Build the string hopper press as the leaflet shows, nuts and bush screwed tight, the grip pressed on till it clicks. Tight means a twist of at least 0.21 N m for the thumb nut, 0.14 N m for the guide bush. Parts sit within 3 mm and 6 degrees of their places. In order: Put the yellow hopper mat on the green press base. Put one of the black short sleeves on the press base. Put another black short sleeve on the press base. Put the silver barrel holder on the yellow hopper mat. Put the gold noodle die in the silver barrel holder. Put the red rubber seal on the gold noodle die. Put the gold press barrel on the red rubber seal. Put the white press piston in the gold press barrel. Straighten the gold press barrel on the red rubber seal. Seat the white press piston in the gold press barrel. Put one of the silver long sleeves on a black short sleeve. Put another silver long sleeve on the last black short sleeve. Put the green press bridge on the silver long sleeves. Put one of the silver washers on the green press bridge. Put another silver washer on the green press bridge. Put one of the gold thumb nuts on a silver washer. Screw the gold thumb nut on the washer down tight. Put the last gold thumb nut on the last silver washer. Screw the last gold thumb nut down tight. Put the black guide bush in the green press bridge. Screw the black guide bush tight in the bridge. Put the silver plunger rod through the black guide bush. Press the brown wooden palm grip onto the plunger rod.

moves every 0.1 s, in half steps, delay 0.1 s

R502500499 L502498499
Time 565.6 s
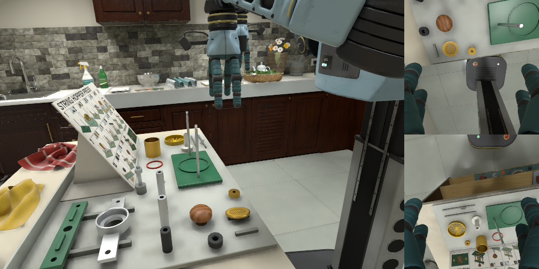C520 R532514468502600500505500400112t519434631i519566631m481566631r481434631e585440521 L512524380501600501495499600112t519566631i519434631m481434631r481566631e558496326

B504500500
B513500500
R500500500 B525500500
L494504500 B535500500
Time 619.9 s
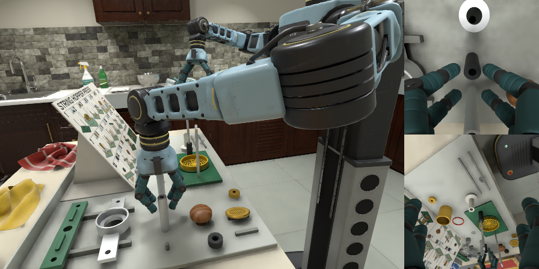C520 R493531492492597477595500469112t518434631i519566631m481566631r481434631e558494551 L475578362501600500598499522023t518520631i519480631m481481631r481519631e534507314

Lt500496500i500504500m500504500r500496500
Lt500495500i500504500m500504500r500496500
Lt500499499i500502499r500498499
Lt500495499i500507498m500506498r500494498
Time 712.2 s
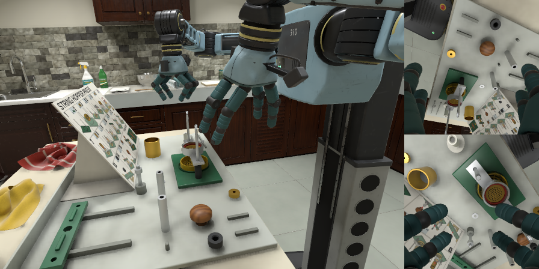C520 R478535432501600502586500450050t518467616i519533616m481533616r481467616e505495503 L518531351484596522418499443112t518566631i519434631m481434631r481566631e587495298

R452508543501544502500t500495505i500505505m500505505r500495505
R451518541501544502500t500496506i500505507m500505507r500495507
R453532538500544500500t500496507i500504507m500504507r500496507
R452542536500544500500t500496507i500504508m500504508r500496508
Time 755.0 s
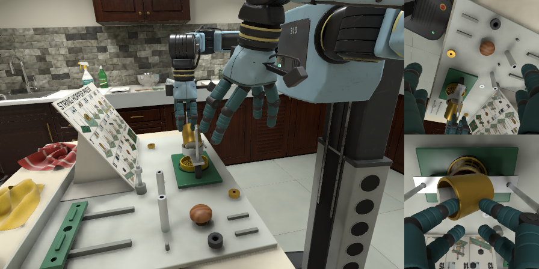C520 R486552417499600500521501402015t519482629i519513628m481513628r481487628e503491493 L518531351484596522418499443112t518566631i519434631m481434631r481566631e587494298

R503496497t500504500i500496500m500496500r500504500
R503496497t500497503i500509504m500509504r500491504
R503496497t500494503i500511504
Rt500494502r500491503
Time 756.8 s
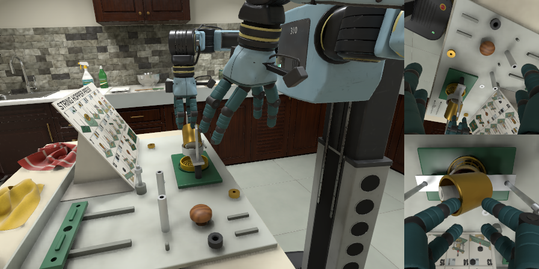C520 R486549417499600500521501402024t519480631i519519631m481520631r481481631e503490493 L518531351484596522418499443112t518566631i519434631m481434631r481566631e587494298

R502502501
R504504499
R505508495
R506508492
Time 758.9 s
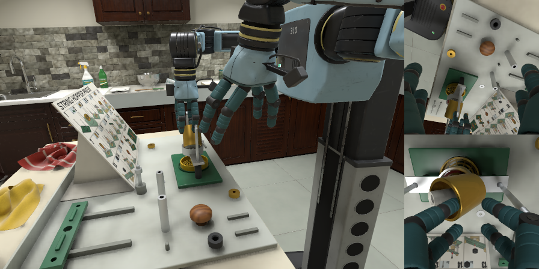C520 R487551413499600500521501402023t519480631i519519631m481520631r481481631e502491489 L518531351484596522418499443112t518566631i519434631m481434631r481566631e587494298

R501498510
R501498510
R501496510
hold
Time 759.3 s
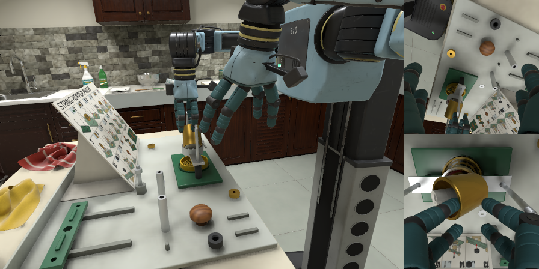C520 R487551414499600500521500402023t519480631i519519631m481520631r481481631e502491490 L518531351484596522418499443112t518566631i519434631m481434631r481566631e587494298

R502498508
hold
hold
hold
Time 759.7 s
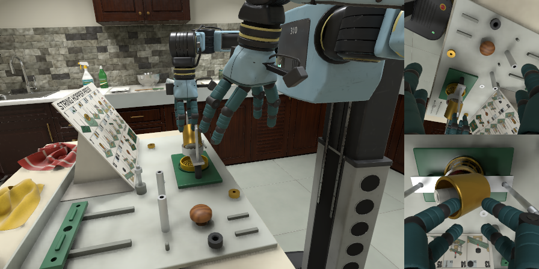C520 R487551415499600500521500402023t519480631i519519631m481520631r481481631e503491491 L518531351484596522418499443112t518566631i519434631m481434631r481566631e587494298

hold
R502500499
R502502499i500499500m500499500
Rt500504499i500494499m500493498r500506499
R502504501t500505498i500493498r500507498
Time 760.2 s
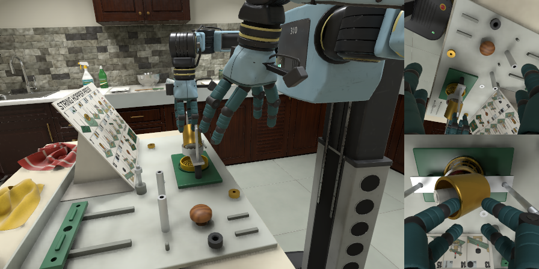C520 R487551415499600500521501402023t519480631i519519631m481519631r481481631e503491491 L518531351484596522418499443112t518566631i519434631m481434631r481566631e587494298

R503502503i500493498m500492498r500507498
R502502506t500504499i500496499
R502500508i500497499m500496499r500503499
R500500508t500503500i500497499m500497499r500503499
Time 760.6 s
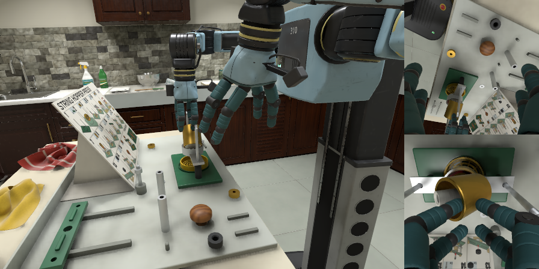C520 R486552415499600500521501402011t519485630i519512629m481511629r481488629e503491491 L518531351484596522418499443112t518566631i519434631m481434631r481566631e587494298

Rt500503499i500497499m500497499r500503499
Rt500503500r500503500
Ri500498500m500498500
Rt500501500i500500501m500501501r500499501
Rt500501500
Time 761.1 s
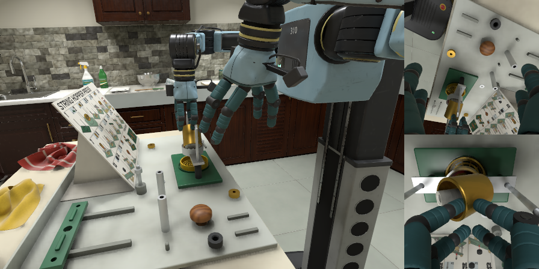C520 R486552416499600500521501402006t519488630i519510629m481509629r481491629e503492492 L518531351484596522418499443112t518566631i519434631m481434631r481566631e587494298

Rm500501501r500499501
hold
Ri500499500
Rt500502500m500499500r500501500
hold
Ri500499500
Ri500498500m500499500r500501500
hold
Rt500502500m500499500r500501500
Rt500503499i500498499m500499500r500501500
Rr500501500
Rt500503499i500497499m500498500r500502500
Rt500503499
Rm500498499
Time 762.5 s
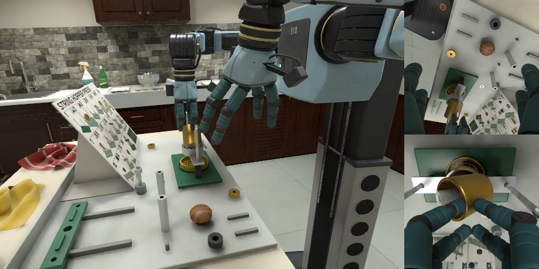C520 R486552416499600500521500402004t519489631i519509630m481507630r481492630e503492492 L518531351484596522418499443112t518566631i519434631m481434631r481566631e587494298

R503498503t500504499i500496499r500502499
R502498506m500498499
R502498508i500495499
R500498508m500498499r500502499
R500498508i500495498
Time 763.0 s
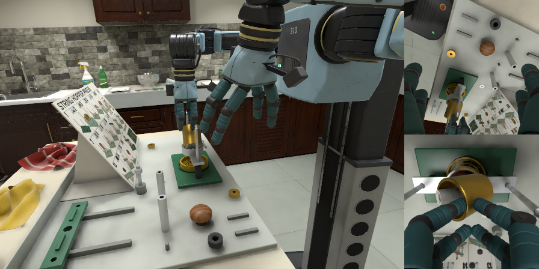C520 R486552416499600500521500402004t519489631i519509630m481507629r481493629e503492492 L518531351484596522418499443112t518566631i519434631m481434631r481566631e587494298

R500498508
R500498508m500497499r500503499
R500498508t500504498i500494498
R500498508
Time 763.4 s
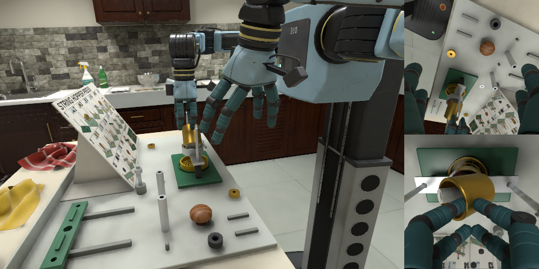C520 R486552417499600500521500402004t519489631i519509630m481507629r481493629e503492493 L518531351484596522418499443112t518566631i519434631m481434631r481566631e587494298

R502498508
R502498508t500505498
R500498508
R500498508
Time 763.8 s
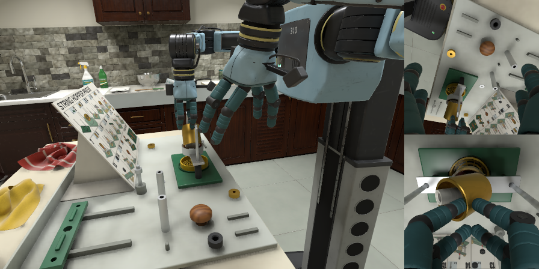C520 R486552418499600500521500402002t519489631i519508630m481506629r481493629e503492494 L518531351484596522418499443112t518566631i519434631m481434631r481566631e587494298

Rm500496498r500504498
R502498506
hold
hold
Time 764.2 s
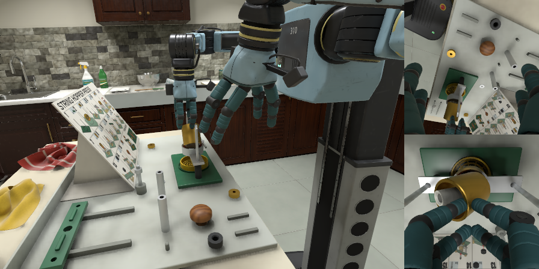C520 R486552419499600500521500402002t519490631i519508630m481506629r481493629e503492495 L518531351484596522418499443112t518566631i519434631m481434631r481566631e587494298

hold
Rt500505498i500494497m500495498r500505498
R502496501t500506497i500493496m500494497r500506497
R502494501t500507497i500492496m500493497r500507497
Ri500492497
R502492499
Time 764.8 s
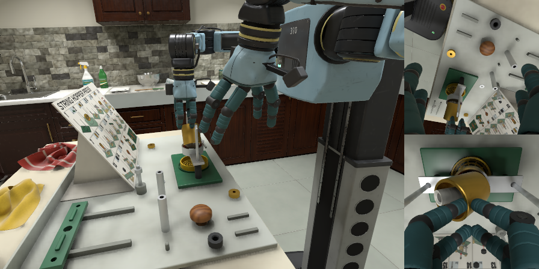C520 R486551419499600500521500402001t519490630i519507629m481506629r481494629e503491495 L518531351484596522418499443112t518566631i519434631m481434631r481566631e587494298

hold
R503494497
R503496497
R505498496
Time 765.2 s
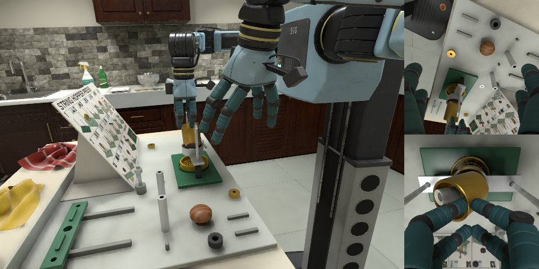C520 R486551418499600500521500402000t519490630i519507629m481506629r481494629e503491494 L518531351484596522418499443112t518566631i519434631m481434631r481566631e587494298

R503498497
R503500497
R503496497
hold
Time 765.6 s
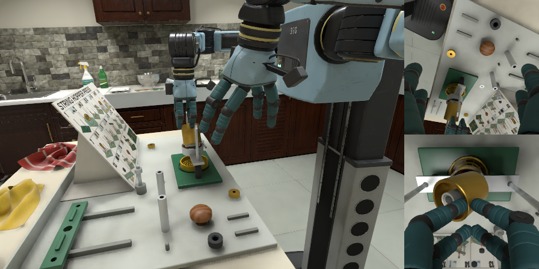C520 R486551417499600500521500402000t519490630i519507629m481506629r481494629e503491494 L518531351484596522418499443112t518566631i519434631m481434631r481566631e587494298

hold
hold
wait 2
R502496506
R502496508
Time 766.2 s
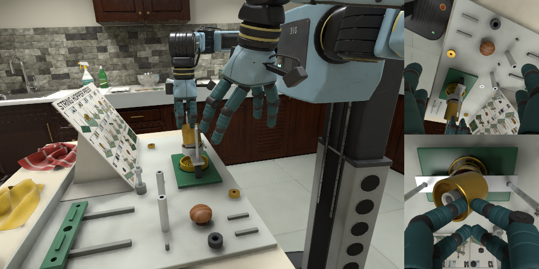C520 R486551417499600500521500402000t519490630i519507629m481506629r481494629e503491493 L518531351484596522418499443112t518566631i519434631m481434631r481566631e587494298

R501496510
R501498512
R501498512
R501498512
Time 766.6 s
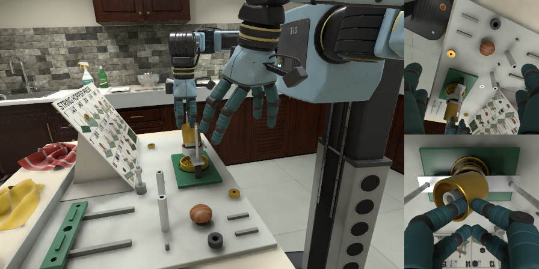C520 R486551419499600500521500402000t519490630i519507629m481506629r481494629e503491495 L518531351484596522418499443112t518566631i519434631m481434631r481566631e587494298

R501496510
R501496510
R500496508
R502498506
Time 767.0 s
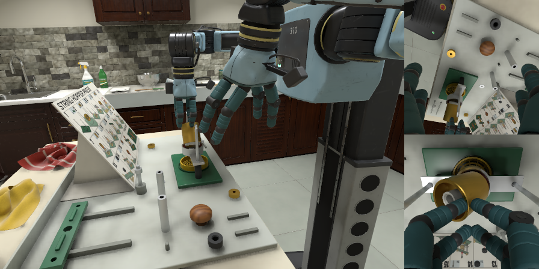C520 R485551420499600500521500402000t519490630i519507629m481506629r481494629e503491496 L518531351484596522418499443112t518566631i519434631m481434631r481566631e587494298

hold
R503500503
R504500505
hold
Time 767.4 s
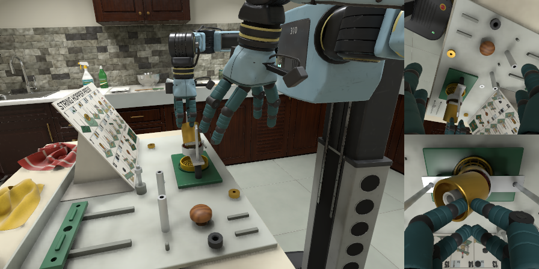C520 R485551420499600500521500402000t519490630i519507629m481506629r481494629e503491496 L518531351484596522418499443112t518566631i519434631m481434631r481566631e587494298

hold
hold
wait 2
R502500501
R502498499t500505498i500494497m500495498r500505498
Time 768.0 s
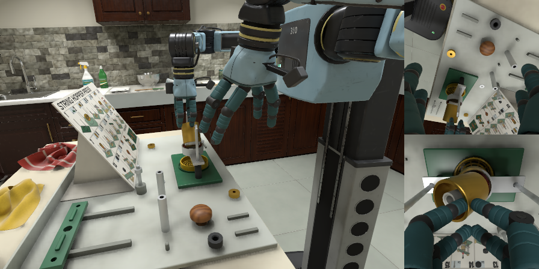C520 R486551420499600500521500402000t519490630i519507629m481506629r481494629e503491496 L518531351484596522418499443112t518566631i519434631m481434631r481566631e587494298

R503498497
R503498497i500495498m500496498r500504498
R503500495
R503500495
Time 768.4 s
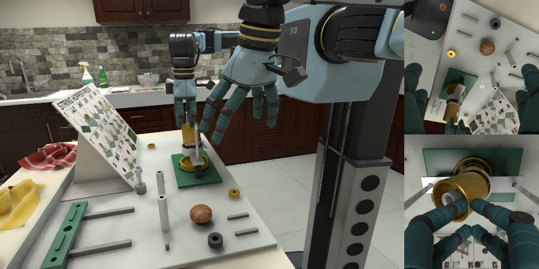C520 R486551420499600500521500402000t519490630i519507629m481506629r481493629e503491496 L518531351484596522418499443112t518566631i519434631m481434631r481566631e587494298

R503502495i500495498m500496499r500504499
R503502495t500504499
R503502495
R503502495
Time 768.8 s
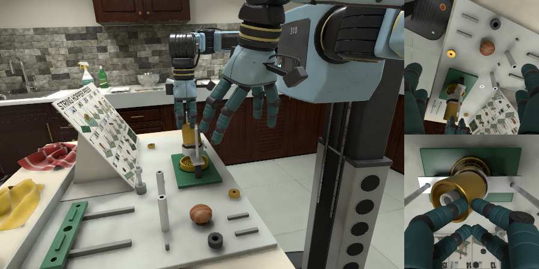C520 R486551419499600500521501402000t519491630i519507629m481506629r481493629e503492494 L518531351484596522418499443112t518566631i519434631m481434631r481566631e587494298

R503500495t500505498i500494498m500495498r500505498
R505500495
R505500495
R505502496
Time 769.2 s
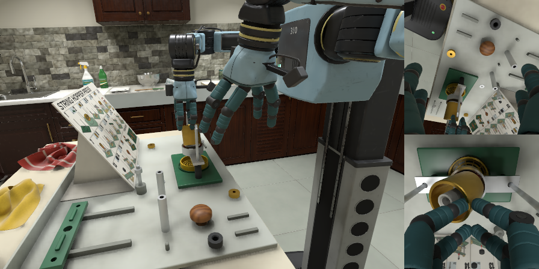C520 R486552417499600500521501402000t519491630i519507630m481506630r481493630e503492493 L518531351484596522418499443112t518566631i519434631m481434631r481566631e587494298

R503502497
hold
hold
R502498501
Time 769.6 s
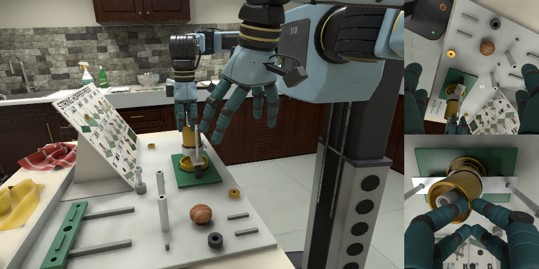C520 R486553416499600500521501402000t519491630i519507630m481506630r481493630e503492492 L518531351484596522418499443112t518566631i519434631m481434631r481566631e587494298

hold
hold
R502500501t500502499i500495498m500497499r500503499
Rt500501500i500499500m500499500r500501500
R504500499t500498500i500502500m500502500r500498500
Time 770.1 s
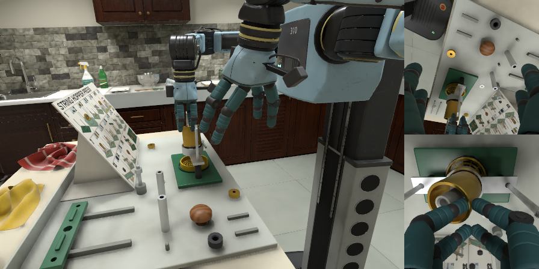C520 R486553416499600500521501402000t519491630i519508630m481506630r481493630e503492492 L518531351484596522418499443112t518566631i519434631m481434631r481566631e587494298

R503498497
R505498495t500499500m500501500r500499500
R505498495t500498500i500501499m500502500r500498500
R505498495t500495500i500504499m500506500r500495500
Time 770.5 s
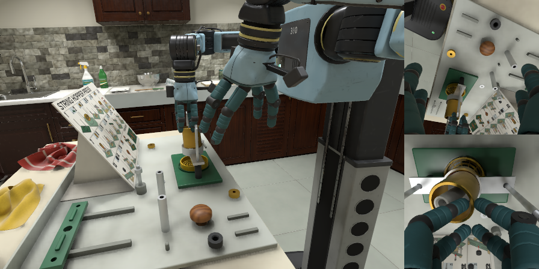C520 R487553415499600500521501402005t519490630i519511631m481508630r481492630e503492491 L518531351484596522418499443112t518566631i519434631m481434631r481566631e587494298

R505498495i500505500m500507501r500494501
R505496495t500494501i500506501m500508501r500493501
R503494495
R503492497r500496501
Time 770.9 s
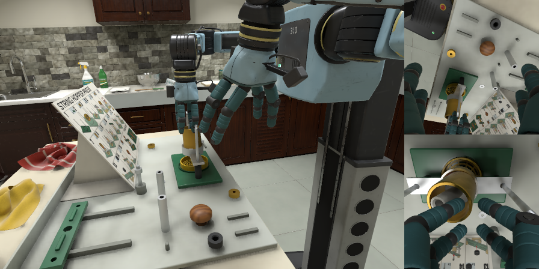C520 R487552414499600500521501402016t519484631i519516631m481515631r481485631e502492490 L518531351484596522418499443112t518566631i519434631m481434631r481566631e587494298

R503492497
R504492499m500501500
R502492501r500499500
R502490501
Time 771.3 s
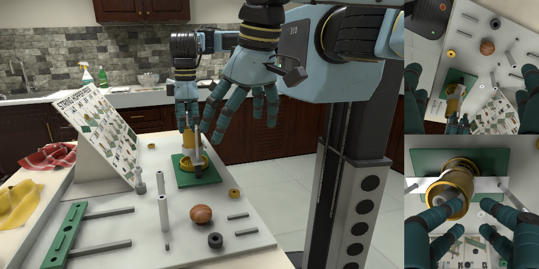C520 R487551413499600500521501402019t519482631i519517631m481517631r481483631e502492489 L518531351484596522418499443112t518566631i519434631m481434631r481566631e587494298

R503488503
R503486503
R501484504
R499478504
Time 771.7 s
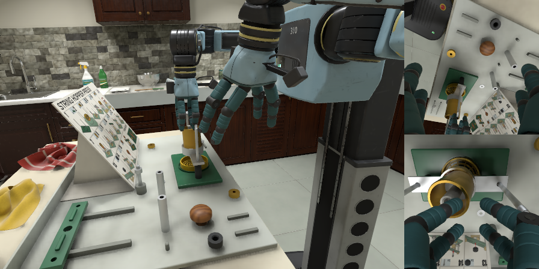C520 R487549413499600500521501402019t519482631i519517631m481518631r481482631e502491489 L518531351484596522418499443112t518566631i519434631m481434631r481566631e587494298

R500470506
R501462510
R502458514
R500460515
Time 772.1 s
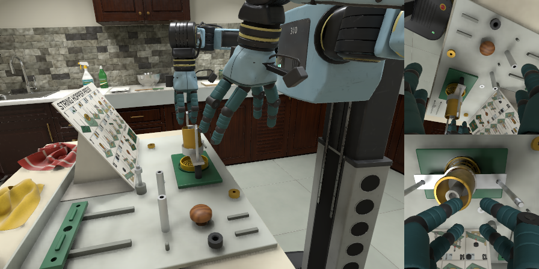C520 R487543414499600500521501402019t519482631i519517631m481518631r481482631e503488491 L518531351484596522418499443112t518566631i519434631m481434631r481566631e587494298

R501474510
hold
R501496504
hold
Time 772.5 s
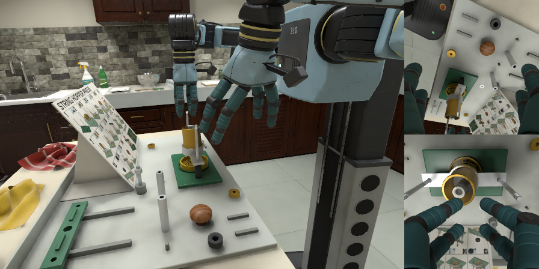C520 R487540415499600500521500402019t519482631i519517631m481518631r481482631e503487492 L518531351484596522418499443112t518566631i519434631m481434631r481566631e587494298

hold
R503500503t500496500i500505500m500504500r500496500
R504502507498500499500
R505506511t500497500i500503500r500497500
R506508513495500497500t500491500i500509500m500510500r500491500
R506508515495500497500
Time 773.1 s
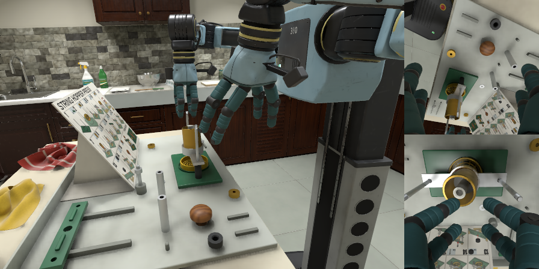C520 R487541416500600499521499402027t519478631i519522631m481521631r481479631e503487493 L518531351484596522418499443112t518566631i519434631m481434631r481566631e587494298

R506508515495500495500m500507500
R506508513495500495500
R506508513495500495500t500494500i500506500m500506500r500494500
R508508512495500495500t500492500i500508500m500508500r500491500
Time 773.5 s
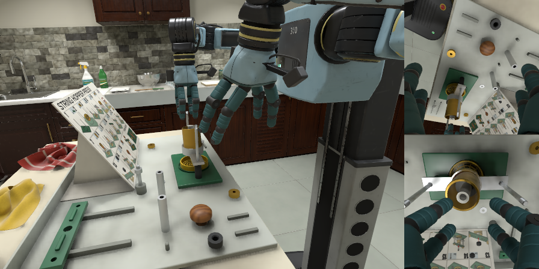C520 R488542418502600497521496402042t519471631i519529631m481529631r481471631e503489496 L518531351484596522418499443112t518566631i519434631m481434631r481566631e587494298

R506508513495500495500
R506508513495500495500i500505500
R506508513495500495500
R506508513495500497500t500499500i500502500m500502500
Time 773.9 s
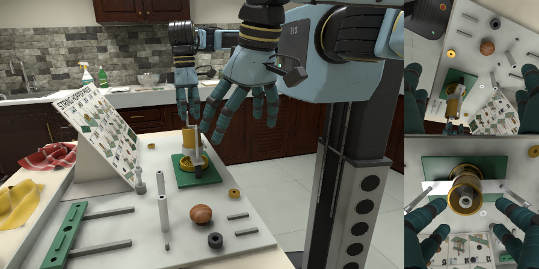C520 R488544420505600493521492403057t519463631i519536631m481536631r481463631e504491500 L518531351484596522418499443112t518566631i519434631m481434631r481566631e587494298

R505510511495500497500
R505512509495500497500
R505514509
R504514507497500497500
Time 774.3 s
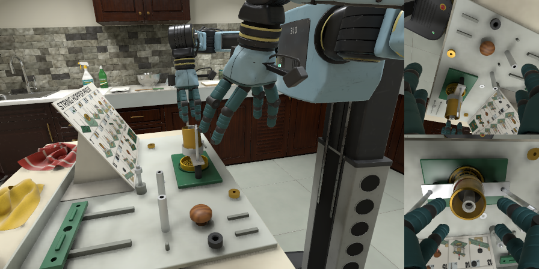C520 R489545421506599491521489403059t519462631i519537631m481538631r481463631e505492502 L518531351484596522418499443112t518566631i519434631m481434631r481566631e587494298

R504514505
R503514503
R503514503
R503514503
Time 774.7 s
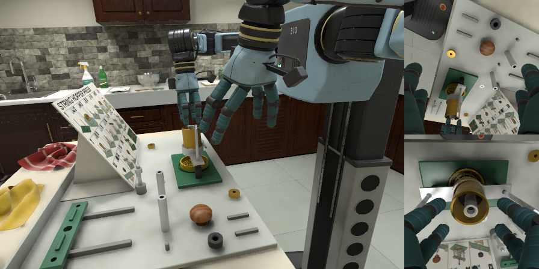C520 R489548422508599489521488403059t519462631i519538631m481538631r481463631e505494503 L518531351484596522418499443112t518566631i519434631m481434631r481566631e587494298

R503514503
R502514501
R502514501
R502512499
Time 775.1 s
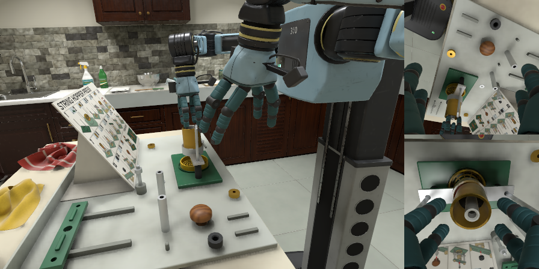C520 R489551422508599489521488403059t519462631i519538631m481538631r481463631e505495503 L518531351484596522418499443112t518566631i519434631m481434631r481566631e587494298

R502512499
R502512499
R502514499
R502514499
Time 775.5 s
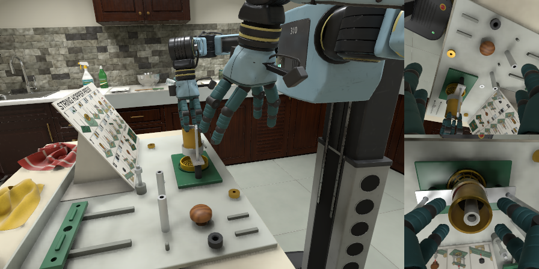C520 R489553421508599489521488403059t519462631i519538631m481538631r481463631e505496503 L518531351484596522418499443112t518566631i519434631m481434631r481566631e587494298

R504512499
R504512501
R502508501
R502506501
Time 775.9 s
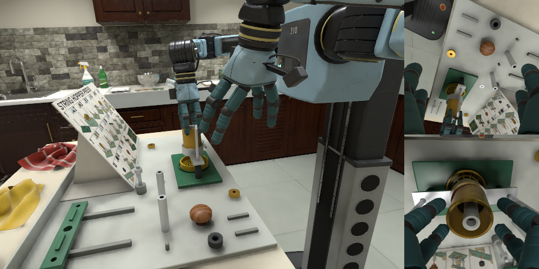C520 R490555421508599489521488403059t519462631i519538631m481538631r481463631e505497502 L518531351484596522418499443112t518566631i519434631m481434631r481566631e587494298

hold
hold
hold
Rt500505500i500495500m500495500r500505500
hold
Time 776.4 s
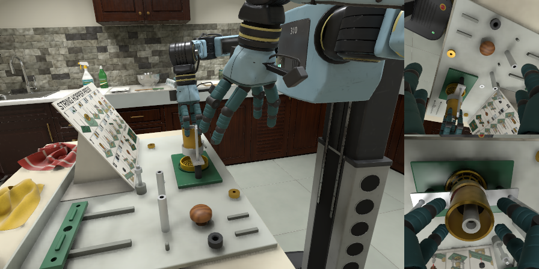C520 R490556421508599489521488403059t519463631i519538631m481538631r481463631e505497502 L518531351484596522418499443112t518566631i519434631m481434631r481566631e587494298

Rt500505500i500495500m500495500
Rt500505500i500495500m500495500r500505500
Rt500505500i500495500m500495500r500505500
Rt500501500i500495500m500495500r500505500
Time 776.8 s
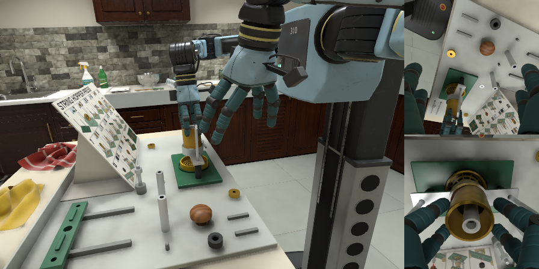C520 R490556421508599489521488403049t519468632i519533631m481533631r481467631e505497502 L518531351484596522418499443112t518566631i519434631m481434631r481566631e587494298

Ri500495500m500495500r500500499
Ri500495500m500499500
Rt500508498i500492498m500492498r500510498
Rt500515496i500484495m500483495r500521495
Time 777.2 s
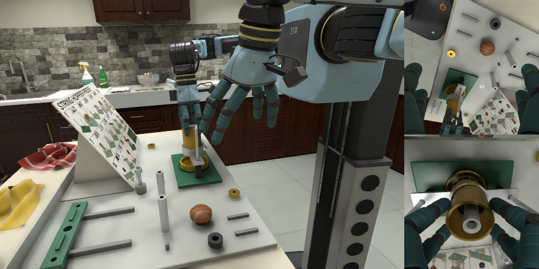C520 R490556421508599489521488403043t519468632i519528631m481529631r481468631e505497502 L518531351484596522418499443112t518566631i519434631m481434631r481566631e587494298

Rt500520494i500476492m500476492r500529491
Rt500517495m500476492r500527492
hold
Ri500476492
Rt499515496
R502496501
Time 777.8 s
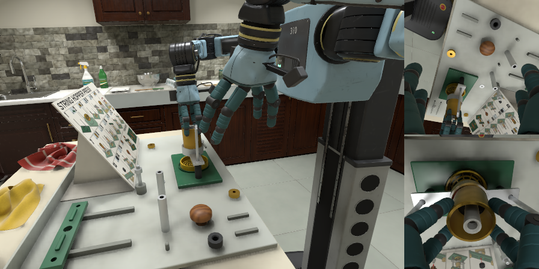C520 R490556421508599489521488403038t519472630i519527631m481528631r481471631e505497502 L518531351484596522418499443112t518566631i519434631m481434631r481566631e587494298

R503494503
hold
R501492504502500501500
hold
R501494504505500503500
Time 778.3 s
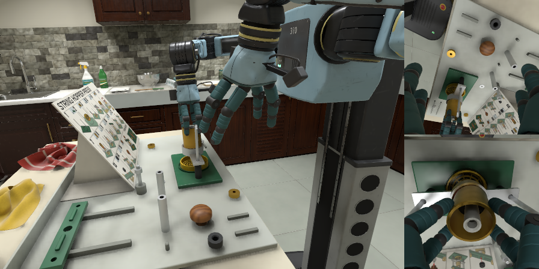C520 R490556421507599490521489403038t519472630i519527631m481528631r481471631e505497502 L518531351484596522418499443112t518566631i519434631m481434631r481566631e587494298

R502496501507500504500
R504498499510500506500
R505498496512500505500
R505498495512500505500
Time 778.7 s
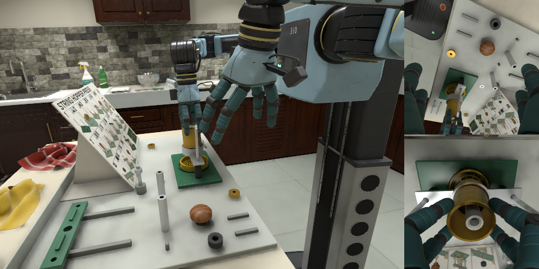C520 R490556421505600495521494402038t519472630i519527631m481528631r481471631e504496500 L518531351484596522418499443112t518566631i519434631m481434631r481566631e587494298

R505496496510500506500
R503498497509500504500
R504498499
R504498499502500501500
